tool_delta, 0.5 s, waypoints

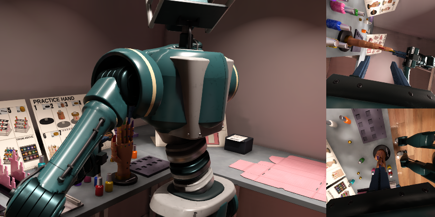R -109 258 1216, -3 100 2, 80 4 -60, 2. L -172 344 1045, 26 0 97, 0 -100 0, 56. Base. Camera 527, 1 18 98, 100 -7 0

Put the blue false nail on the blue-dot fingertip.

R498497502500500500501 L500500500
